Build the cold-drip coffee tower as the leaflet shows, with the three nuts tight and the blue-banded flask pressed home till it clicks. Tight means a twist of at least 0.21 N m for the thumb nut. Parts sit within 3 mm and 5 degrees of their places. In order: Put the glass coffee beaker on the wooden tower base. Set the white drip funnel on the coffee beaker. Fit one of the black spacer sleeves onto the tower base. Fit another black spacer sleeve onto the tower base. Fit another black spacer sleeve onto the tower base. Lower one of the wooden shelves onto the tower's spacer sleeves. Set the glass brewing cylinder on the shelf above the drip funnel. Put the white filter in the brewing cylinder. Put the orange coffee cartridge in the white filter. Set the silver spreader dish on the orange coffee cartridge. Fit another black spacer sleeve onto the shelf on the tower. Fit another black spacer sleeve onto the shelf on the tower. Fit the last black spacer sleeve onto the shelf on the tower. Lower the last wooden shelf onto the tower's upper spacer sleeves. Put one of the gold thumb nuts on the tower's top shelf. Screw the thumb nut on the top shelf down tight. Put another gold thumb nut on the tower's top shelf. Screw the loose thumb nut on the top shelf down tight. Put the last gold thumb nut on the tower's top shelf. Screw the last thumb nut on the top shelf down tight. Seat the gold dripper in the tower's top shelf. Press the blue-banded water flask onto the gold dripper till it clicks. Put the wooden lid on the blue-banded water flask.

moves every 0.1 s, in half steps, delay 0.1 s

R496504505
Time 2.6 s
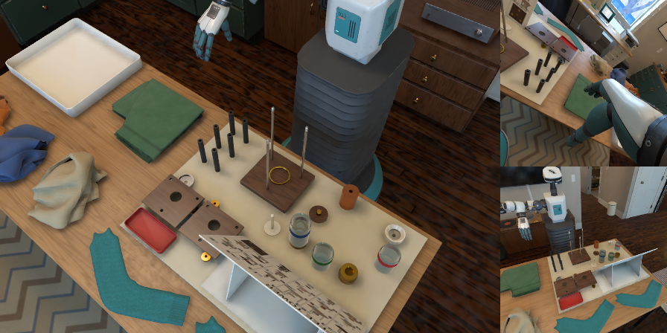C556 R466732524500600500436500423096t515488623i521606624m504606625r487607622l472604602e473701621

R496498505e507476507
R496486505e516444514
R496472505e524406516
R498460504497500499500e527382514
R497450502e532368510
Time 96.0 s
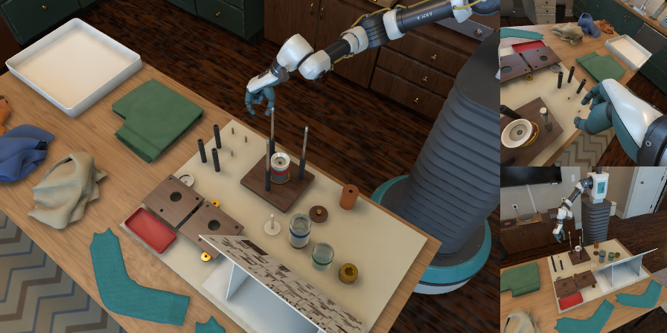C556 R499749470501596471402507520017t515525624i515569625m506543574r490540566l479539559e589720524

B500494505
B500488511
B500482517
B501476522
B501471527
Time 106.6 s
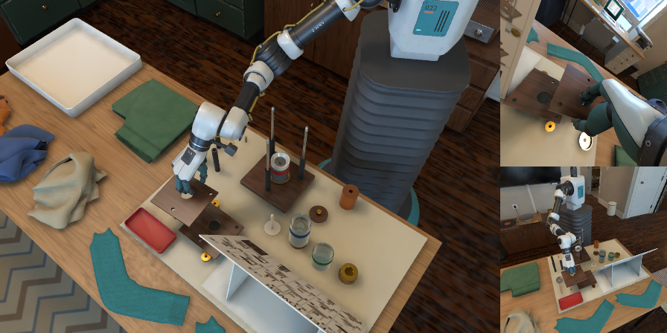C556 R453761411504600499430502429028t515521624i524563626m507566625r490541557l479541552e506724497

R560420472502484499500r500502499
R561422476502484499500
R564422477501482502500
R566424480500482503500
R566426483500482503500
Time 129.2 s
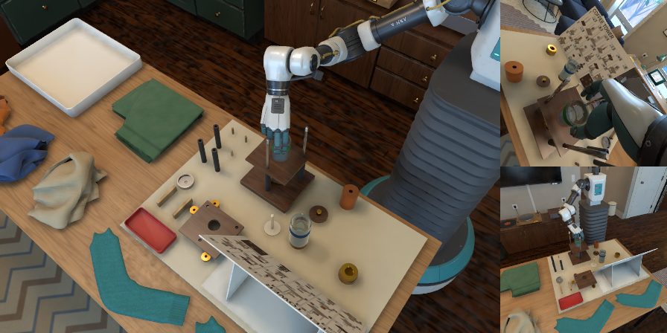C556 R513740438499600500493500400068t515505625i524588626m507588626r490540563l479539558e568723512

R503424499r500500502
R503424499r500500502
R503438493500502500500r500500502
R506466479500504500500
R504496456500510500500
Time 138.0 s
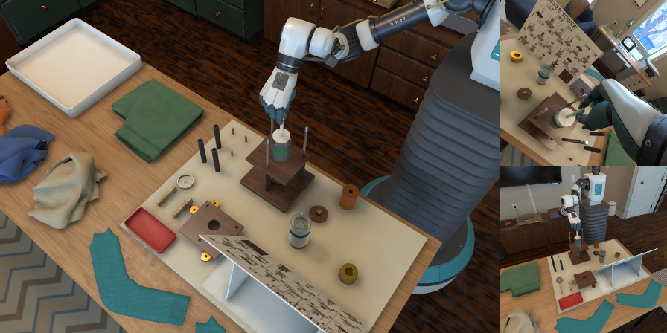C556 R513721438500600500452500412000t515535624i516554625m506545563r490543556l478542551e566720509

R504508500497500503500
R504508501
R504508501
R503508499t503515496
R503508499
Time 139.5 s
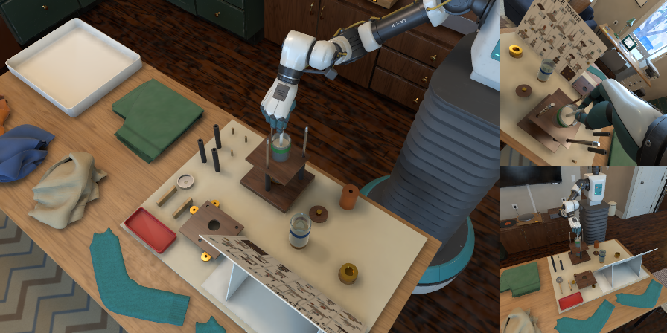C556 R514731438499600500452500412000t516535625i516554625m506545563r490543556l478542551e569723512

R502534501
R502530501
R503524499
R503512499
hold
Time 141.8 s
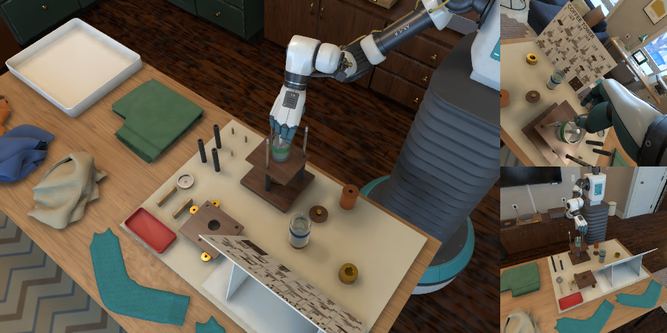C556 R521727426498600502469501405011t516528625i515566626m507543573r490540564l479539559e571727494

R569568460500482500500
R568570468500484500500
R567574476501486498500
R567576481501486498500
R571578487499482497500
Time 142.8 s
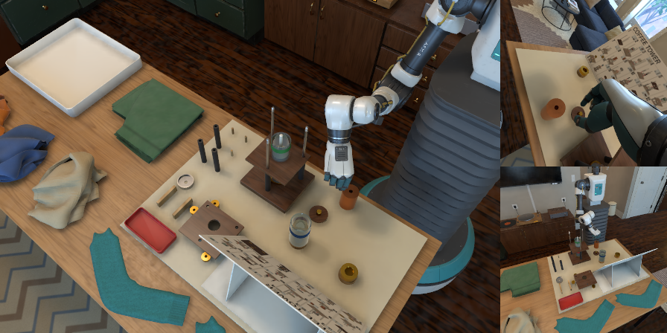C556 R558765414499600501506501400012t516528625i515566626m507543574r490540566l479539559e606750487

R535520503498482499500
hold
hold
hold
hold
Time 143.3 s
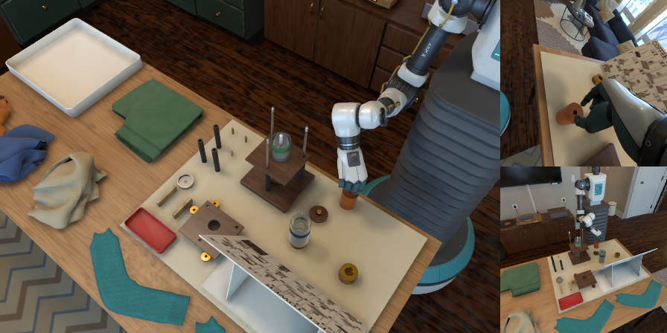C556 R566771415500600500519500402012t516528625i515566626m507543574r490540566l479539559e612752489

hold
hold
R501498498
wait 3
Rt499499500i500502500m499500501
Rt499491502i500512502m499500509
Rt499477502i502524502m498513533
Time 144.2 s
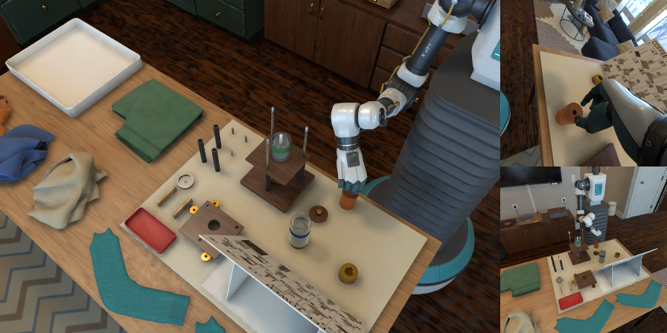C556 R566771415500600500519500402013t515527625i515567626m506543575r490540566l479539559e611752489

Rt500468500i505531500m498542548
Rt501469497i505526497m500555540
Ri506517496m502546517
Ri505508498m502527502
Rt500497499m501513499
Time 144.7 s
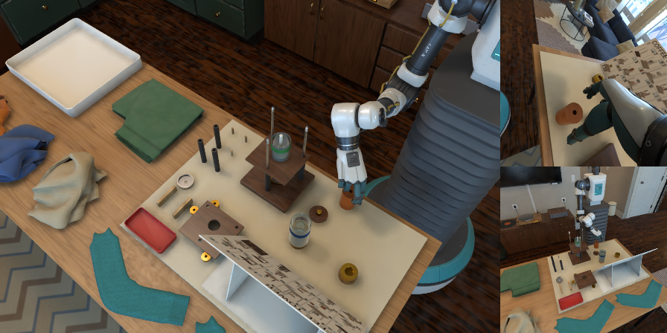C556 R566771415500600500519500402094t515490624i521601626m506597626r490540566l479539559e611752489

hold
hold
hold
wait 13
R503510499t500513501i500489501m500491500
R503522499t500516501i500485501m500487500
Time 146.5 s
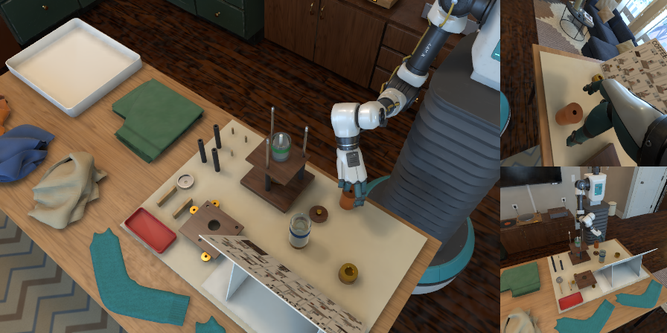C556 R565771415500600500519500402096t515488623i524606624m506606625r490540566l479539559e611752489

R504532500t500515500i500486500m500487500
R503534499t500505500i500496500m500494500
R503524499t500502500i500497500m500495500
Rm500496500
Rm500496500
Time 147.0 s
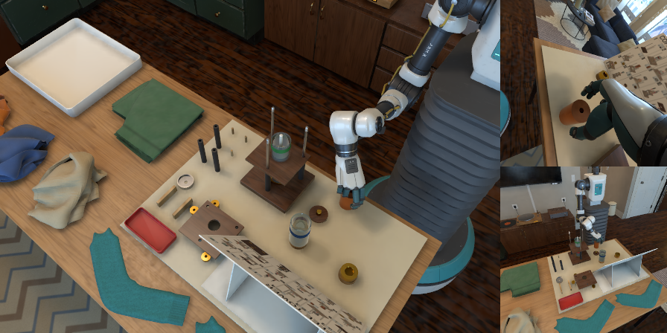C556 R566779415500600500519500402071t515504624i524590625m506591625r490540566l479539559e614752490

Rt499506500i500495500m500495500
Ri500494500m500495500
Rm500495500
Rt500505500i500495500m500495500
Rt500505500i500495500m500495500
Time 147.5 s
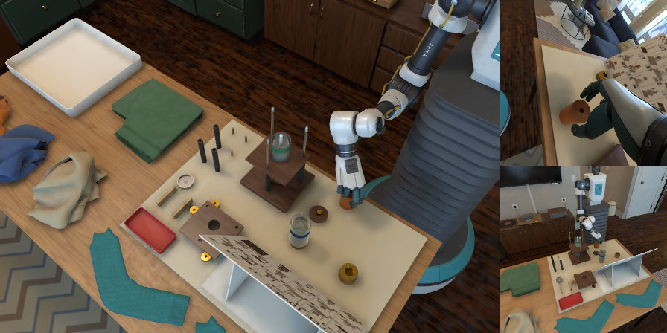C556 R566779415500600500519500402059t515510624i524583625m506584625r490540566l479539559e614752490

Ri500495500m500495500
Rt500504500i500495500m500495500
Rt500504500i500495500m500495500
Rt500504500i500495500m500495500
Rt500499500i500495500m500495500
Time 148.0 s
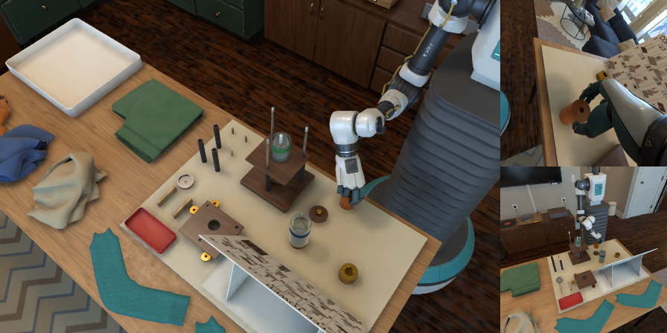C556 R566779415500600500519500402046t515515624i524576625m506576625r490540566l479539559e614752490

Ri500501500m500495500
Rt501505500i499498500m500499500
R503498499t501514498i499496499m500498499r500500498l500500498
Rt502521497i499491499m500494498r500500497
Ri499491498m500492497l501500497
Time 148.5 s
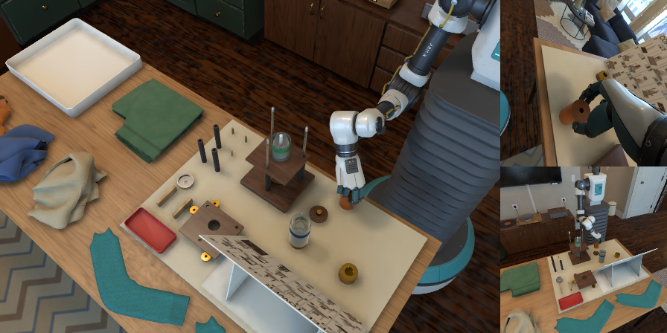C556 R566779415500600500519500402043t515516624i524575625m506574625r490540565l479539558e614752490

Rt501519496i499489498m500490497r500500497
Rr500500497l501501497
R501492498t501519496m500491498
R496470494502500501500r500500497l500500498
R489444489501500503500l500500498
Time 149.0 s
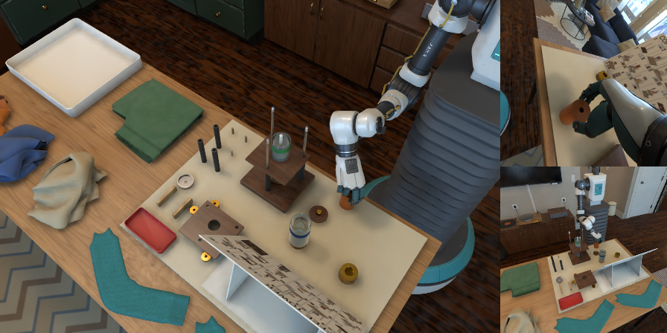C556 R566778414500600500519500402042t515517624i524574625m506574625r490540561l479540555e614752490

R476424480502498507500r500501497l500500498
R463414473500498511500
R457408467500498511500
R460408465496496509500r499501498l500501499
R464404460493496508500
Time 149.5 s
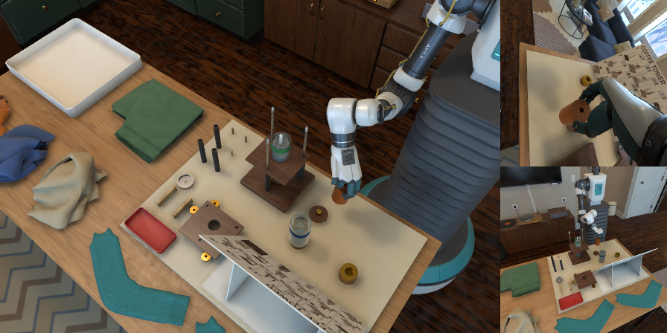C556 R557758408493600500521502402042t515517624i524574625m506574625r490541558l479540552e605748479

R466406459489494506500
R474418462488494504500
R482434469487494501500r500501499l500501499
R492462482
R500484494496498500500
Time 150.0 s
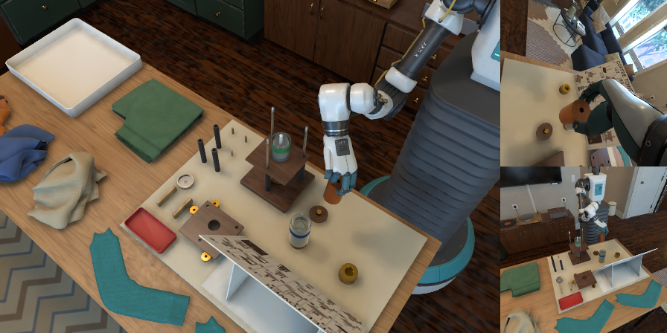C556 R549738398490599490526493404042t515517624i524574625m506574625r490542556l478541551e593738469

hold
hold
hold
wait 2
B499498502
B497496504
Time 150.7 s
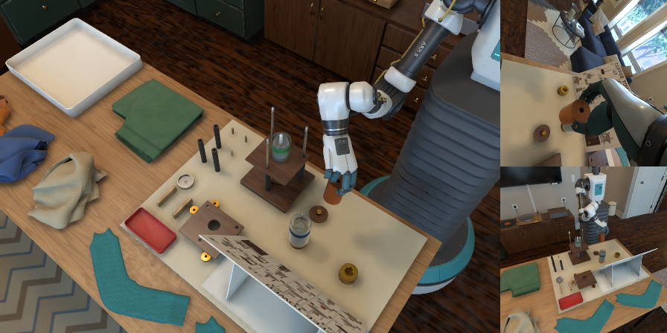C556 R549737398490599489526492404042t515517624i524574625m506574625r490543556l478542551e592737469

B496494505
B495492507
B493490509
B492488511
B491486512
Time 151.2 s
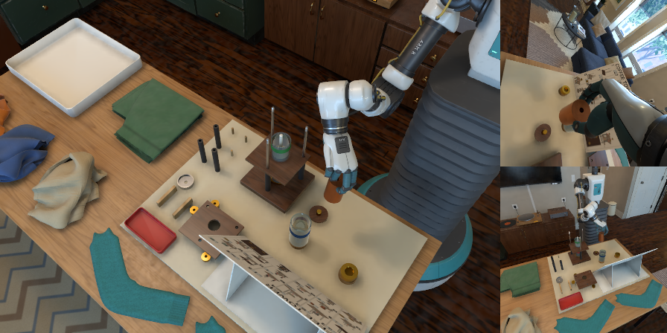C556 R549738399490599489528492404042t515517624i524574625m506574625r490543556l478542551e591737471

B489484514
B488483516
B487481518
B486479519
B485477520
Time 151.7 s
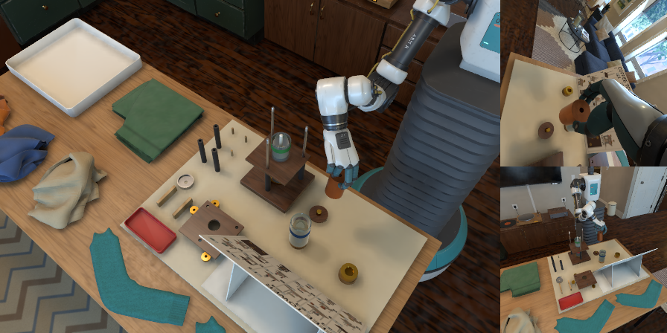C556 R550737403491599488534492406042t515517624i524574625m506574625r490543556l478542551e588737477

B484475522
B483474523
B482472525
B481470527
B480469528
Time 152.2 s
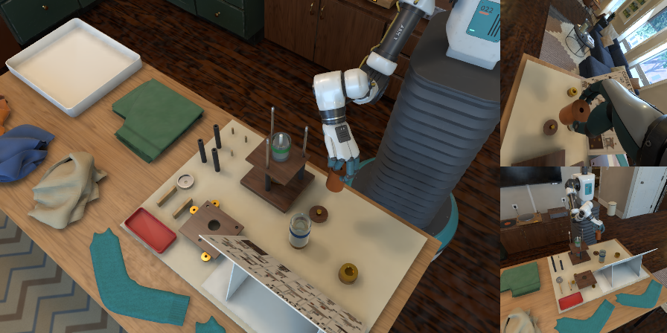C556 R551738408492599487542492409042t515517624i524574625m506574625r490543556l478542551e582737485

R502496501 B479467529
B478466530
B477464529
B476462530
B476461532
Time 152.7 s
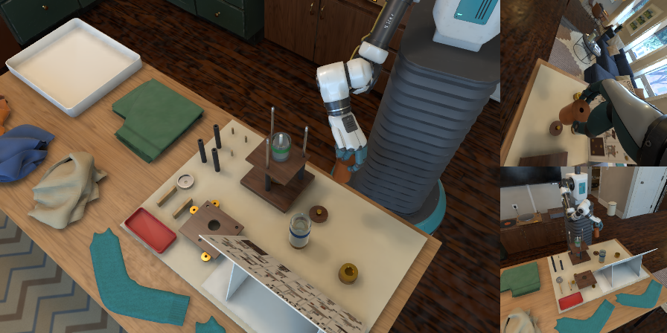C556 R557735415492599486552492415042t515517624i524574625m506574625r490543556l478542551e573737496

B476461534
B475460537
B475461537
B475461536
B474460537
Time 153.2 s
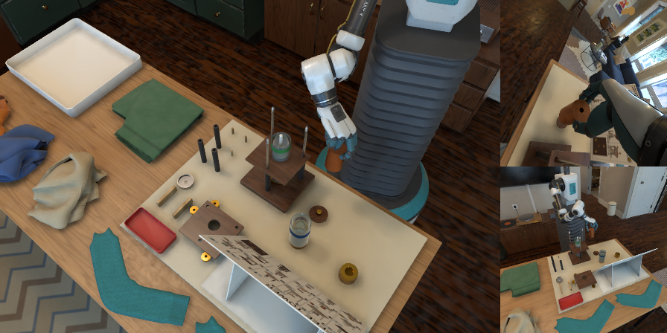C556 R552737425495599486562492422042t515517624i524574625m506574625r490543556l478542551e560737507

B473458538
B474458537
B473457538
B472456539
B473457538
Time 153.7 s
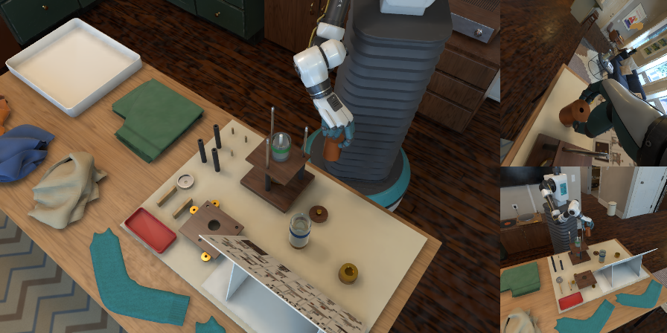C556 R551737434497599485573492432042t515517624i524574625m506574625r490543556l478542551e546737517

B473457538
B473457538
B473457538
B473457538
B473458537
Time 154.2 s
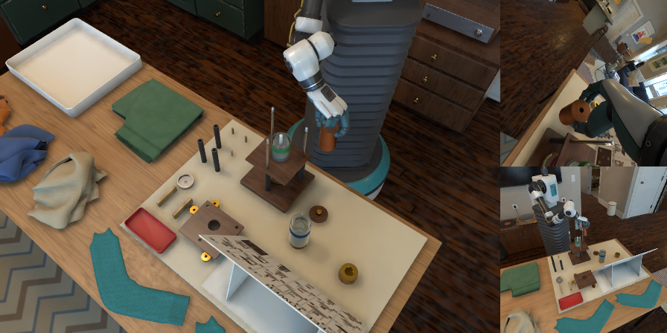C556 R548737443499599485582492443042t515517624i524574625m506574625r490543556l478542551e532737524

B473457538
B473458537
B474459536
B474459536
B475460535
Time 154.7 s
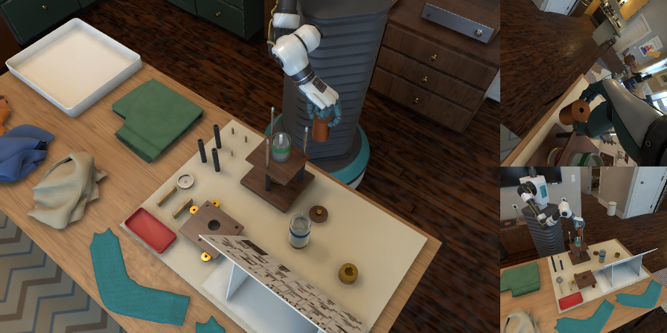C556 R543737452501599485589492455042t515517624i524574625m506574625r490543556l478542551e516737530

B476462534
B476463534
B477464532
B478465531
B478466530
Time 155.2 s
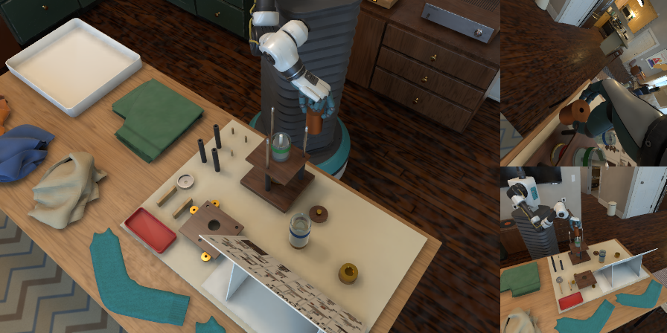C556 R539737459503599485594492467042t515517624i524574625m506574625r490543556l478542551e502737533

B479467529
B480469528
B481470527
B482472525
B483474523
